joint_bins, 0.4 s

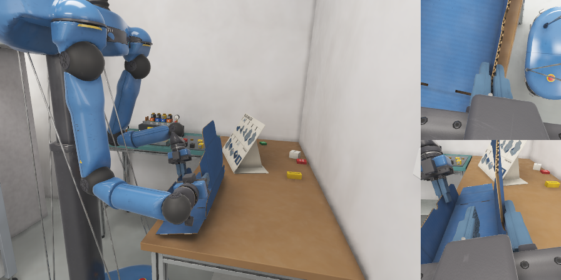R joints 27 -2 100 90 -108 -97, 419 -148 162, 15 99 -4, 96 -13 24, 36. L joints -8 -27 134 25 -88 -88, 313 89 58, 24 -46 -86, -95 8 -31, 7. Torso joints 718. Base. Camera 512 -944 507, -8 96 -25, 100 9 3

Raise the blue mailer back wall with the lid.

136 108 143 120 126 78 97 125 106 132 127 170 113 1 128 128 128 128
